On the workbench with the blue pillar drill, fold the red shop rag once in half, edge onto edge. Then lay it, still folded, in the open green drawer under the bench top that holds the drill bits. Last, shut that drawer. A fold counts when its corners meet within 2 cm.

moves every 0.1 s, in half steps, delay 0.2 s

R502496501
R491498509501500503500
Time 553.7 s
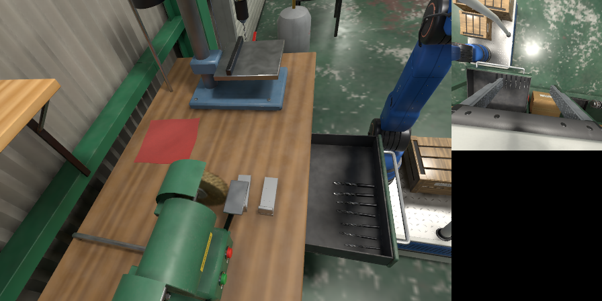C550 R595629310500600500476500403128

R474502521500500504496
R450506538501498507500
R427510553503498513494
R413512562504498515500
R409512566504498515497
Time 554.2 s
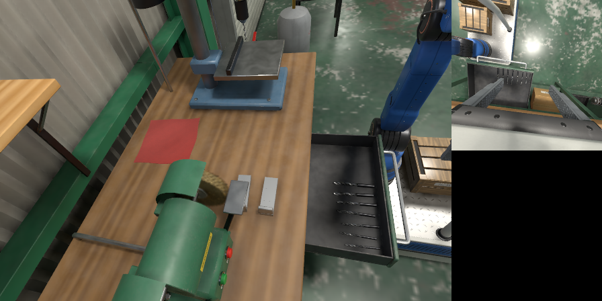C550 R586630316497600501477500403120

R407512565503498517500
R407512565503498517497
R406512567503498517500
R404514566504498518496
R406512567504498518500
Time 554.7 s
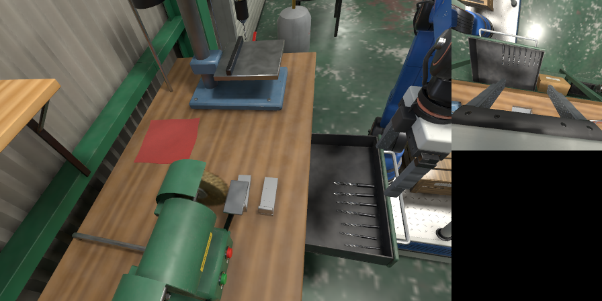C550 R561635333484599502479499402115

R406512567504498518497
R406512567503500517500
R406510567503500517497
R406510567504498518500
R404512566504498518497
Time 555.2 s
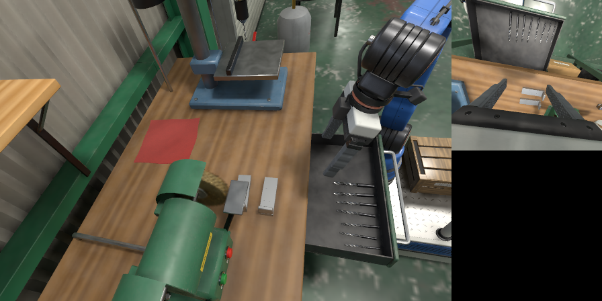C550 R538639349472596504481498402108

R405512565504498518500
R405512565504498518497
R405512565504498518500
R404512566503498517496
R407510565503498517500
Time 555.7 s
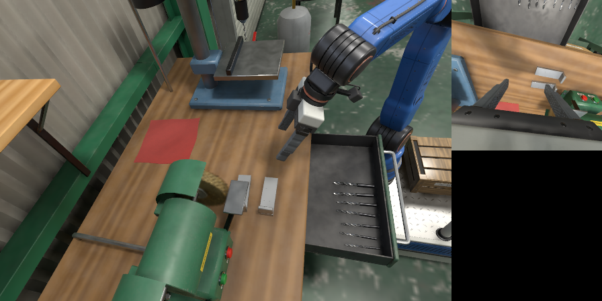C550 R509643368457590506483498401099

R407510565504498518497
R405512565504498518500
R405512565504500518497
R407510565503500517500
R405510565503498517497
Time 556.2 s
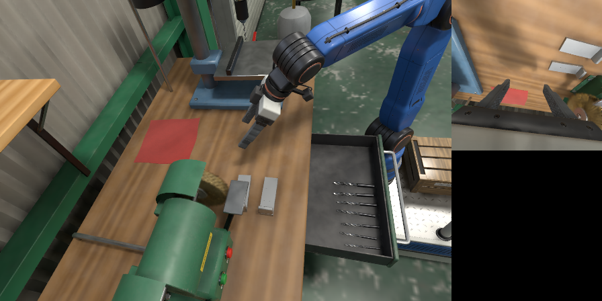C550 R483648385445583507486499401088

R404510566504498518500
R407510565504498518497
R407512565504498515500
R406514563504498515500
R407524556504500515500
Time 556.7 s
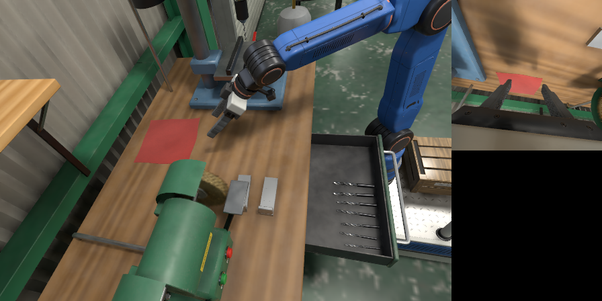C550 R457652402434575508488499401083

R410536547503500513500
R418546535502500510500
R428550522501500507497
R447542512502500505497
R468530506
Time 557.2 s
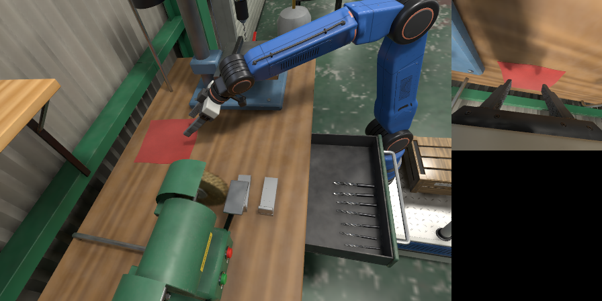C550 R434661415427568508488500401083

R486512502
hold
R500496500
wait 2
R503496499
hold
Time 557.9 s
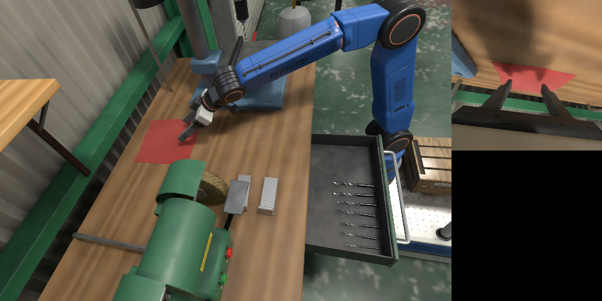C550 R427668416426567509488500401080

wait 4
R503492499
hold
hold
R502496501
hold
hold
R502498496
R501502494500498500500
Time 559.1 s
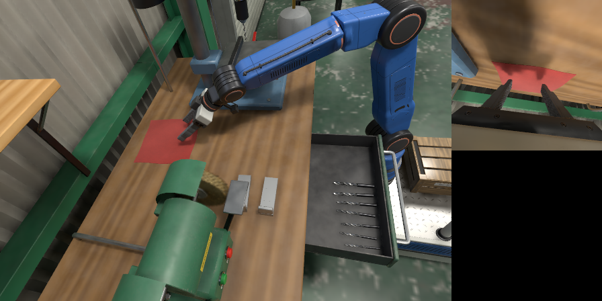C550 R427667416426567509488500401080

R499506493
R500506496
R500504496
R501504494
R499506493500498500500
